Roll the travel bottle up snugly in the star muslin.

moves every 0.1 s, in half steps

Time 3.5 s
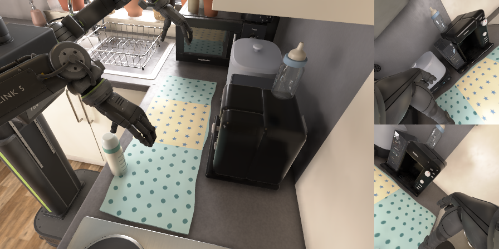C544 R469597342500600500598500479081t513490603i518589604m503589605r489590602l476588586e393566293 L490585450500600500402500521081t513510603i518411604m503410605r489410602l476412586e426565515

R498498500 L498498500
R498500498502500500500
R498500494504498498500e492500496
R495502488510498498500
R493504480514496497500e469506481
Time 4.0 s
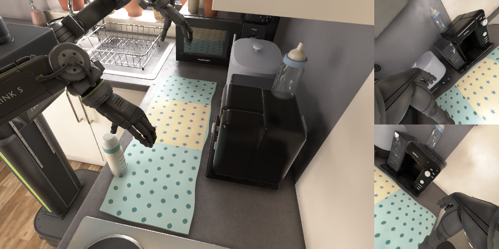C544 R469597342500600502598500480081t513490603i518589604m503589605r489590602l476588586e392566292 L491585450500600500402500521081t513510603i518411604m503410605r489410602l476412586e426565514

R489510474522494497500
R487516471528492495500
R484520467532492495500
R484524465536492494500
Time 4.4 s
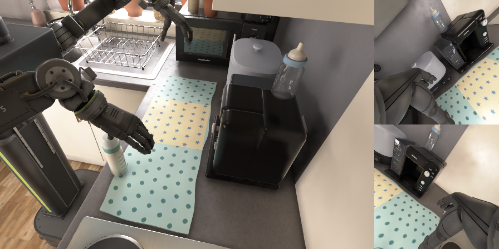C544 R467599338502599514599500483081t513490603i518589604m503589605r489590602l476588586e386570287 L490585450500600500402500521081t513510603i518411604m503410605r489410602l476412586e426565514

R484524465536490494500
R482528467538490496500
R483528469538490496500
R483530473540490496500
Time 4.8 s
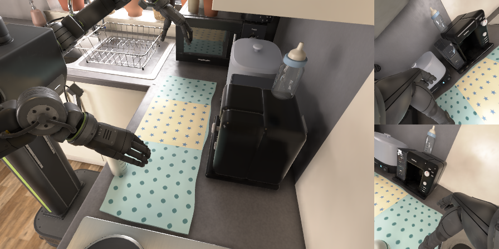C544 R465603334503594533599501489081t513490603i518589604m503589605r489590602l476588586e377577283 L490585450500600500402500521081t513510603i518411604m503410605r489410602l476412586e426565514

R483530477538490496500
R481530481538490496500
R481530485538490496500
R481532487538490498500
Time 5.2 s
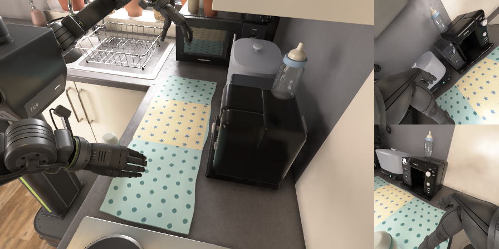C544 R463608331503586552600500494081t513490603i518589604m503589605r489590602l476588586e370583280 L490585450500600500402500521081t513510603i518411604m503410605r489410602l476412586e426565514

R482532491538490498500
R482534495538490498500
R482536501538488498500
R480538505538488500500
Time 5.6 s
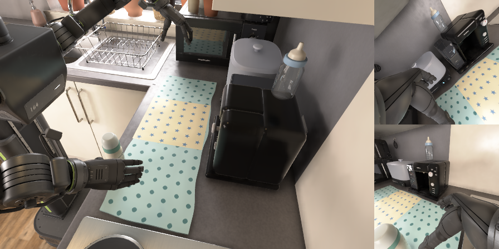C544 R460612331500574568600500500081t513490603i518589604m503589605r489590602l476588586e365588279 L490585450500600500402500521081t513510603i518411604m503410605r489410602l476412586e426565514

R480538507538488500500
R478540509538488502500
R476542511538488502500
R475542515538488504500
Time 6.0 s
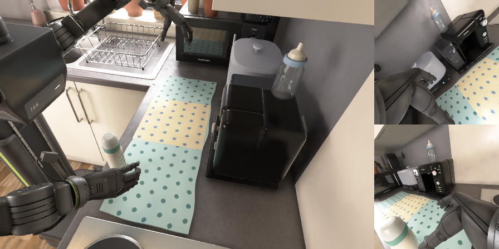C544 R457618332495559581600500507081t513490603i518589604m503589605r489590602l476588586e363591279 L490585450500600500402500521081t513510603i518411604m503410605r489410602l476412586e426565514

R473544519536488504500
R473544521536488504500
R475542521532488505500
R477538521528490505500
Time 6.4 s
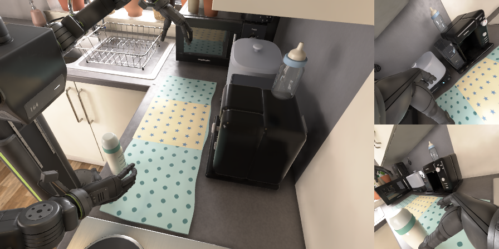C544 R453624335488542590599500513081t513490603i518589604m503589605r489590602l476588586e363595279 L490585450500600500402500521081t513510603i518411604m503410605r489410602l476412586e426565514

R481532517522492503500
R485526513518494503500
R488518507
hold
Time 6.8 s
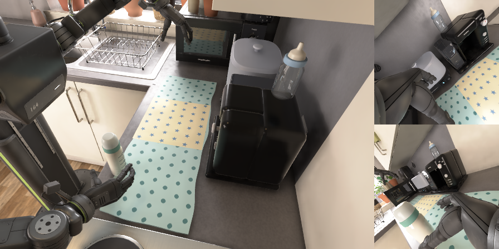C544 R451629338484532593599500517081t513490603i518589604m503589605r489590602l476588586e364598280 L490585450500600500402500521081t513510603i518411604m503410605r489410602l476412586e426565514

hold
hold
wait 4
R496498504
hold
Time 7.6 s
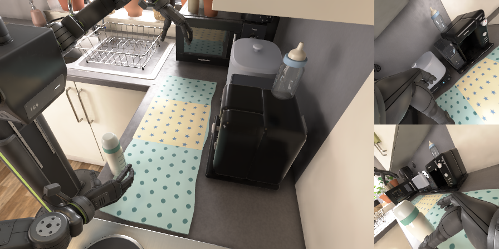C544 R450629338483531594598500517081t513490603i518589604m503589605r489590602l476588586e364599280 L490585450500600500402500521081t513510603i518411604m503410605r489410602l476412586e426565514

hold
hold
R498498504
R497502512e500512502
R493506524
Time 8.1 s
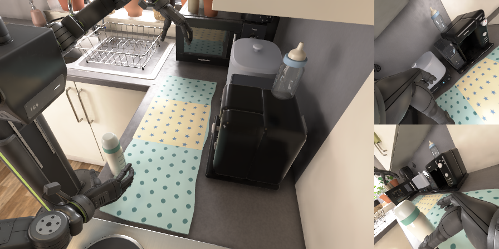C544 R450629339483531594598500517081t513490603i518589604m503589605r489590602l476588586e364599280 L490585450500600500402500521081t513510603i518411604m503410605r489410602l476412586e426565514

R488512541
R486514555e502524504
R485518563
R485518565
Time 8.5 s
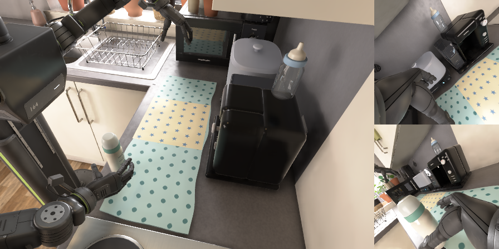C544 R449631346483531594598500518081t513490603i518589604m503589605r489590602l476588586e364602280 L490585450500600500402500521081t513510603i518411604m503410605r489410602l476412586e426565514

R487518559e506530506
R488514551
R492510536
hold
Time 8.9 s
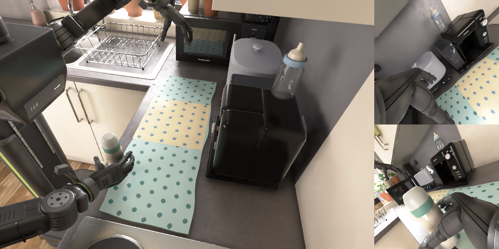C544 R447634354483531594598500518081t513490603i518589604m503589605r489590602l476588586e364606281 L490585450500600500402500521081t513510603i518411604m503410605r489410602l476412586e426565514

R496502508
hold
hold
hold
Rt500504501i500495501m500495500r500495500l500497502
